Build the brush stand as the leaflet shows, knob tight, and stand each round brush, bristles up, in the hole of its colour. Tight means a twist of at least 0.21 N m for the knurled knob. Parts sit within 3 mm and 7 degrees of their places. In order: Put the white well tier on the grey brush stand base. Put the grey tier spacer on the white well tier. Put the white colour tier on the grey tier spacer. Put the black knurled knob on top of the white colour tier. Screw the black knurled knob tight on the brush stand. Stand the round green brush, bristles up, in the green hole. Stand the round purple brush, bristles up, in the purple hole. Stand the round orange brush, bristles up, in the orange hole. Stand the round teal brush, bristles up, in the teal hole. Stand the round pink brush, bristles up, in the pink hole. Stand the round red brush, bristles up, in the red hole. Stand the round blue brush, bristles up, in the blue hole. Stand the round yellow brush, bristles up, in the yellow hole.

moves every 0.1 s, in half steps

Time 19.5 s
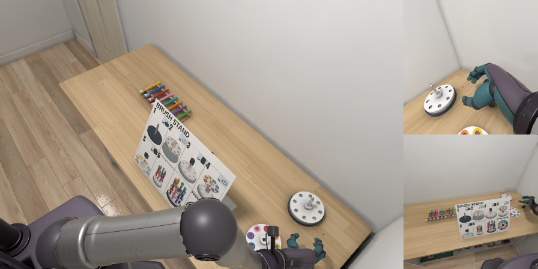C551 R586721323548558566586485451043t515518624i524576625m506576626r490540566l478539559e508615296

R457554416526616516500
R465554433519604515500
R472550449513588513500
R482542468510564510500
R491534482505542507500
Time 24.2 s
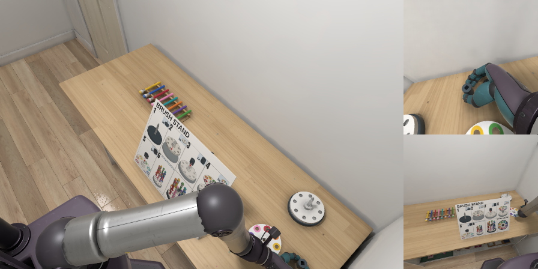C551 R585740311575559530537500407024t515525624i524563625m507563625r490540566l478539559e513628310

R498492499t501514497i499498499m500494499l501500497
R499486502t501514497i499495499m500494498r500500497l501501497
R499468504500498500500i499494498m500493497r500500497l501501498
R503450513500494500500t501514497i499493498m499492497l501501498
R509428528498484499500r500500497l500500498
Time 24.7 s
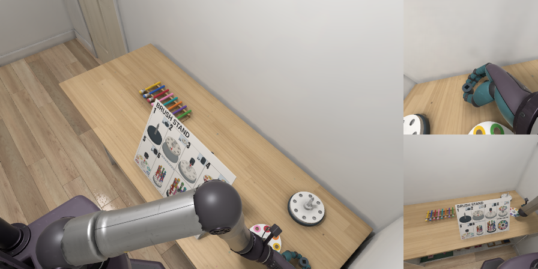C551 R586735312575559531538500408022t516526625i523564625m506563625r490540561l479540555e512625310

R515412548500472500500t501515496l500500498
R525404577500458500500r500501497l500500498
R533404602500448500500t500516496m500492497l500501498
R540414622500440500500i499493498r500501498
R545424635500436500500t501518495i499492498m500491496r500501498l500501499
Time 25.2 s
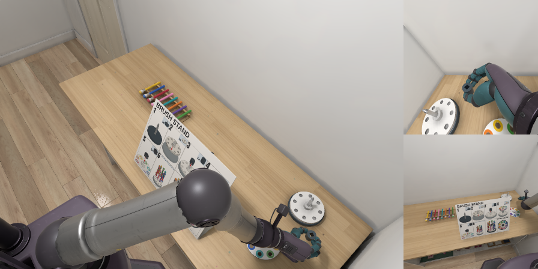C551 R591718330563559551563500423022t515526624i523564625m506563625r490541557l478541552e506612309

R548440641500432500500t501519495m500490496
R549454640500432500500r500501499
R543474625500438500500i499492497r500501499
R536490601500446500500
R526502570498460499500
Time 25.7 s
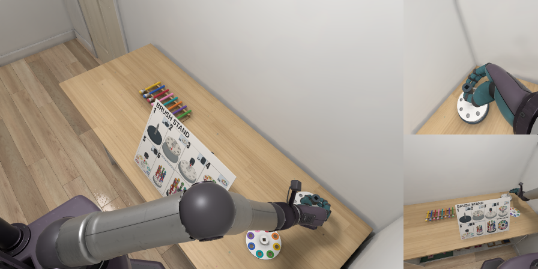C551 R599712356536559572589501454021t515527625i524563625m507562625r490543556l478542551e507614303

R516510541500474500500
hold
hold
hold
hold
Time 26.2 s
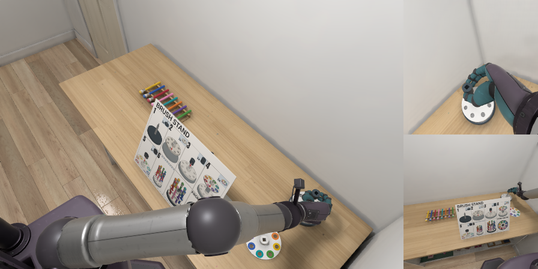C551 R601713359530559575592501462021t515527625i524563625m507562625r490543556l478542551e509619299

hold
R497498500498498499500
R497498500496496499500
R500498500492494501500
R501498498487492503500
R501500498485492503500
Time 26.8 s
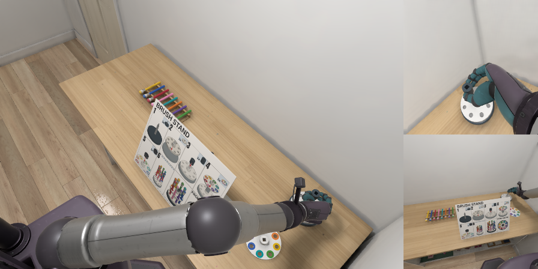C551 R601714359528563573594500465021t515527625i524563625m507562625r490543556l478542551e509618299

R500504497
R498510499
R498514499
R498514499
R498514499
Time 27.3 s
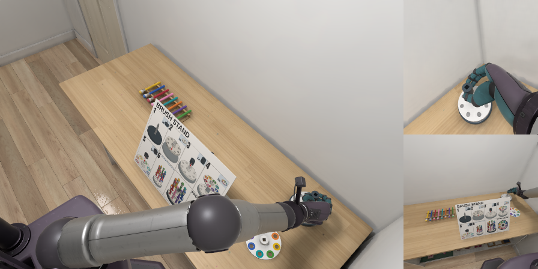C551 R601716359526566571594499467021t515527625i524563625m507562625r490543556l478542551e510619300

R497512500
R497514500
R497514500
R498514499
R498514499
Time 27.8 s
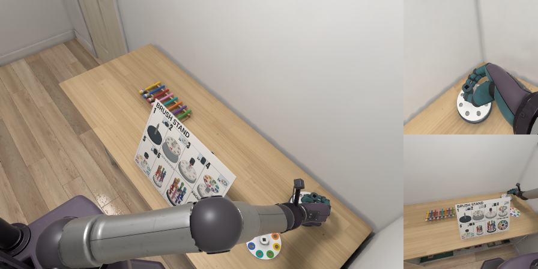C551 R601719359526566571594499467021t516527625i524563625m507562625r490543556l478542551e511621300

R498514499
R497514500
R497514500
R497514500
R497514500
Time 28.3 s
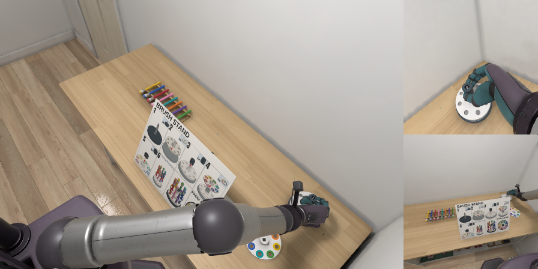C551 R601722359526566571594499467021t516527625i524563625m507562625r490543556l478542551e512623300

R497514500
R497512500
R497514500i499493498m499490495
R497514500
R498514499
